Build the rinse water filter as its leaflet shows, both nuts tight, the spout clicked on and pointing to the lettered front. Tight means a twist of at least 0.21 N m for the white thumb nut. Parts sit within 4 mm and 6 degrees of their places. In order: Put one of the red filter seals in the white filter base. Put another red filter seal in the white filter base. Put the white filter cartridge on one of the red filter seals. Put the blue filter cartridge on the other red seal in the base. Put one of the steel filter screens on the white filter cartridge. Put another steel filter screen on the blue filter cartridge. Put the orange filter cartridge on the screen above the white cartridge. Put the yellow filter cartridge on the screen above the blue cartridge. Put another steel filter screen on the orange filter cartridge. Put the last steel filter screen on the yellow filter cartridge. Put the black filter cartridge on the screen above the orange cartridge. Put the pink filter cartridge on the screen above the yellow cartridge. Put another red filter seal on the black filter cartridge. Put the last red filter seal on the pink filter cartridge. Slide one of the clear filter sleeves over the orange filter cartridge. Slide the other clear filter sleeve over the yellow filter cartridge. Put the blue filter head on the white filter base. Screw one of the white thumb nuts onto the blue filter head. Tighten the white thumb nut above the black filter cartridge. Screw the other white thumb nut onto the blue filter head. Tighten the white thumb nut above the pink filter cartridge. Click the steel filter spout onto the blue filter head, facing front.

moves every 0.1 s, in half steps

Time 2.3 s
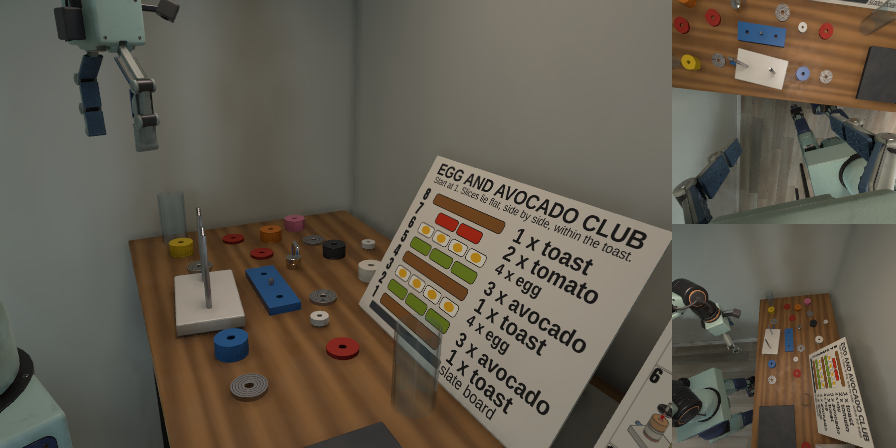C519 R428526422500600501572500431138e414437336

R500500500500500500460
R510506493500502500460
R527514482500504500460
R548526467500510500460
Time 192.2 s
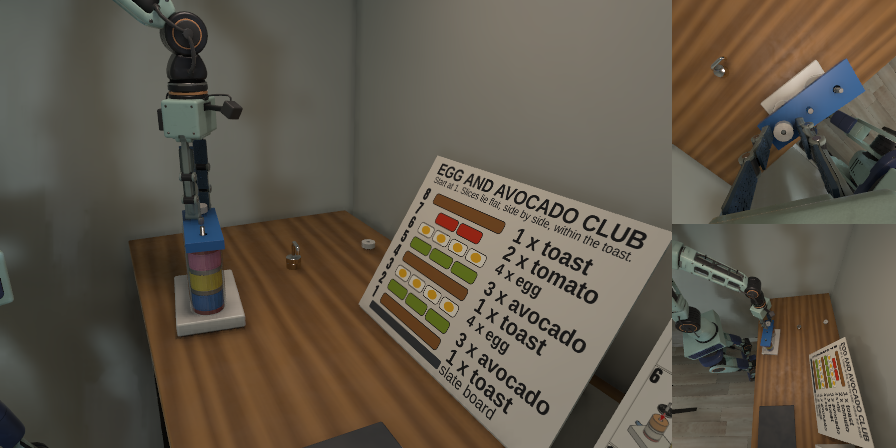C519 R439562468500600500491500400042e375441436

R500500500500390500500
R500500500500388500500
R502500500500390500500
R500500500500392500500
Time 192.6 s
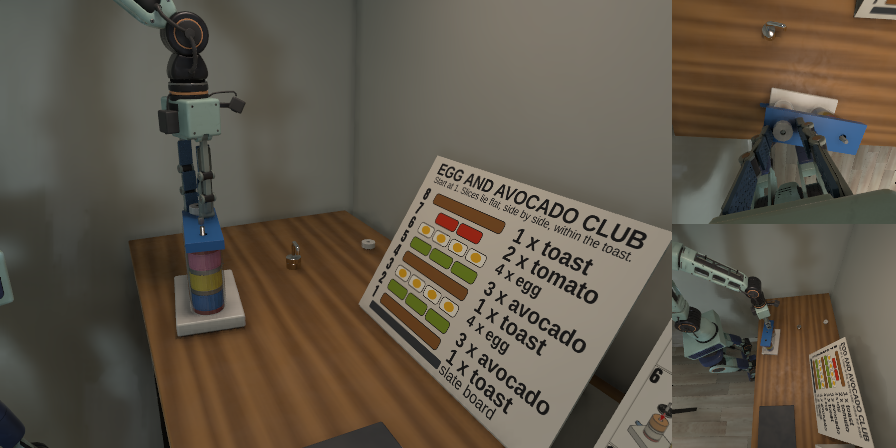C519 R439562468500600500576500434042e376441435

R500500500500388500500
R500500500500388500500
R500500500500390502500
R500500500500390502500
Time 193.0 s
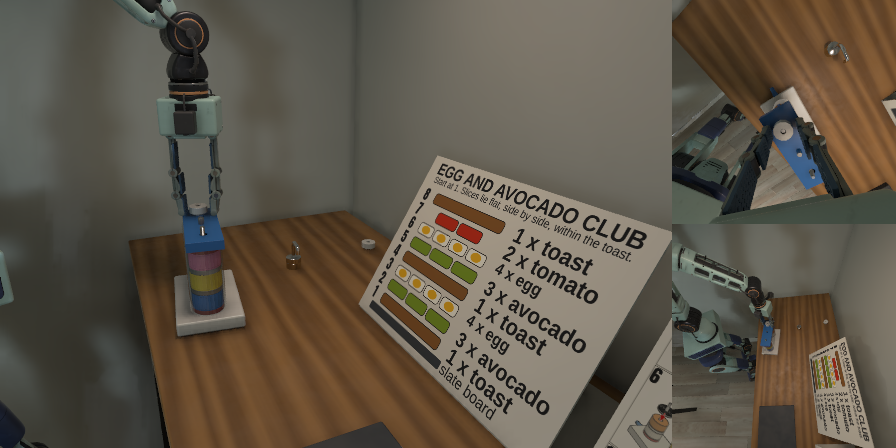C519 R439562469500600500600500504042e376441433

R500500500502390500500
R498500500502390500500
R500500500500388500500
R500500500500390500500
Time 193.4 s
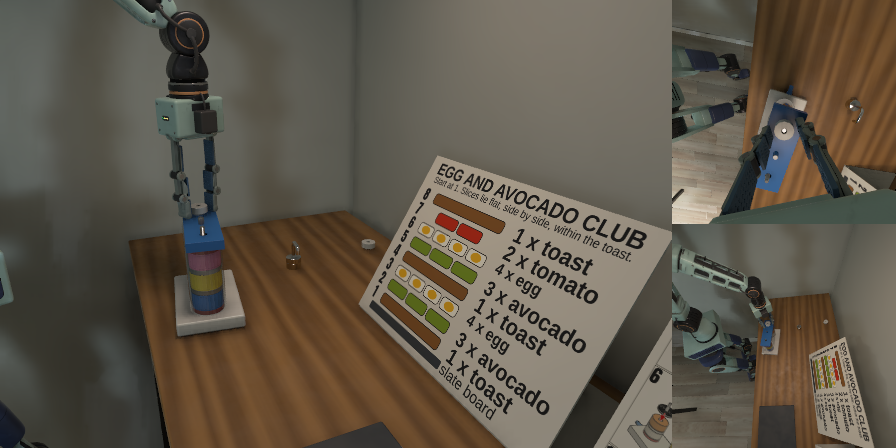C519 R439562469500600500555500584042e377441432

R500500500500414500500
R500500498500460500500
hold
hold
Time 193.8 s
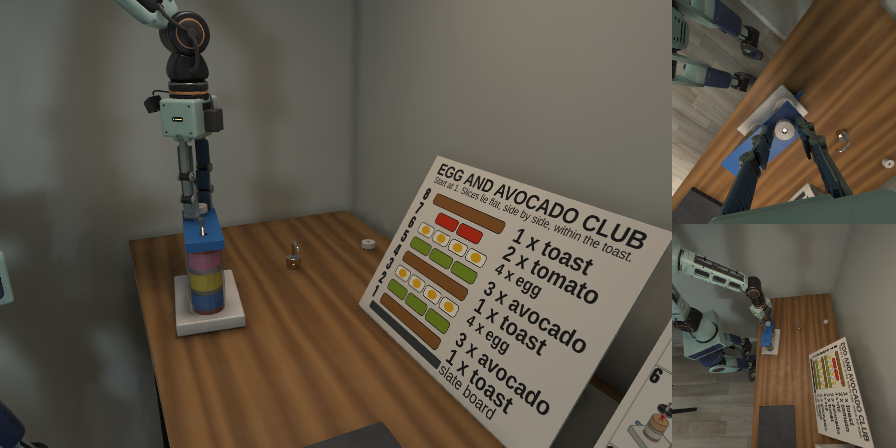C519 R439562468500600500519500598042e378441431

R500500500500500500476
hold
hold
hold
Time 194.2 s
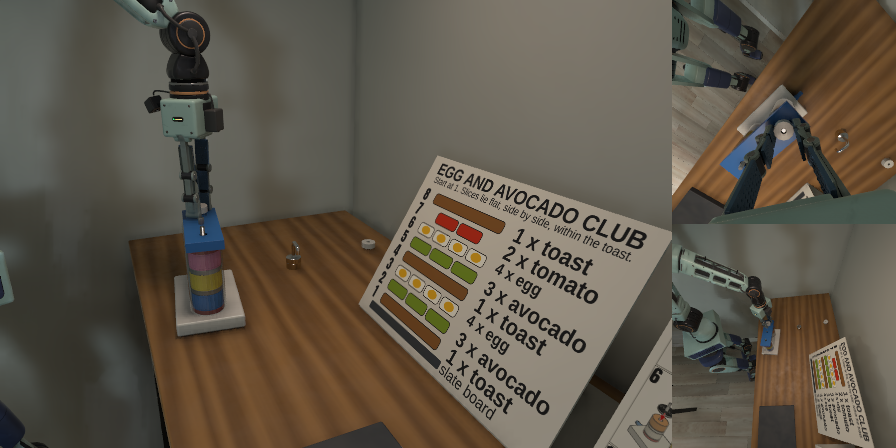C519 R439562469500600500518500598031e378441431

hold
hold
R500500498500504500500
R500500498500524500500
